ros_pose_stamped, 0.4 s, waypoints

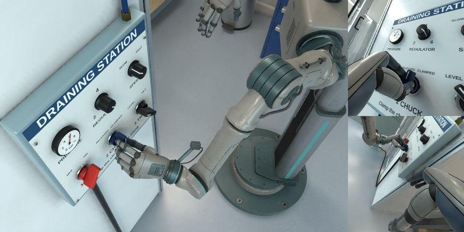R 352 102 213, 0 0 -100, 72 69 0, 93, tips 15 -10 122, 21 103 119, 4 105 123, -13 105 119, -28 101 98. L 581 455 98, 81 -57 -14, -50 -54 -68, 7, tips 18 -38 121, 15 -65 122, 3 -57 122, -13 -56 119, -28 -59 107. Camera 398 856 864, 7 -55 -84, -99 -12 0
right_pose: {position: {x: 0.3518, y: 0.1015, z: 0.2128}, orientation: {x: -0.392, y: -0.920, z: 0.000, w: 0.000}}
right_gripper: {position: 0.0931}
right_thumb: {thumb_x: 0.0148, thumb_y: -0.0097, thumb_z: 0.1220}
right_index: {index_x: 0.0213, index_y: 0.1034, index_z: 0.1191}
right_middle: {middle_x: 0.0039, middle_y: 0.1049, middle_z: 0.1229}
right_ring: {ring_x: -0.0126, ring_y: 0.1054, ring_z: 0.1195}
right_little: {little_x: -0.0284, little_y: 0.1015, little_z: 0.0984}
left_pose: {position: {x: 0.5812, y: 0.4547, z: 0.0977}, orientation: {x: -0.585, y: 0.479, z: -0.653, w: 0.044}}
left_gripper: {position: 0.0074}
left_thumb: {thumb_x: 0.0185, thumb_y: -0.0383, thumb_z: 0.1206}
left_index: {index_x: 0.0153, index_y: -0.0647, index_z: 0.1225}
left_middle: {middle_x: 0.0032, middle_y: -0.0569, middle_z: 0.1217}
left_ring: {ring_x: -0.0126, ring_y: -0.0564, ring_z: 0.1193}
left_little: {little_x: -0.0277, little_y: -0.0586, little_z: 0.1075}

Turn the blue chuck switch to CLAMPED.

right_pose: {position: {x: 0.3517, y: 0.1010, z: 0.2127}, orientation: {x: -0.392, y: -0.920, z: 0.000, w: 0.001}}
left_pose: {position: {x: 0.5804, y: 0.4524, z: 0.0946}, orientation: {x: -0.524, y: 0.563, z: -0.619, w: 0.160}}
left_gripper: {position: 0.0000}
left_thumb: {thumb_x: 0.0170, thumb_y: -0.0703, thumb_z: 0.1016}
left_index: {index_x: 0.0193, index_y: -0.0367, index_z: 0.1125}
left_middle: {middle_x: 0.0043, middle_y: -0.0467, middle_z: 0.1170}
left_ring: {ring_x: -0.0126, ring_y: -0.0568, ring_z: 0.1193}
left_little: {little_x: -0.0277, little_y: -0.0588, little_z: 0.1075}
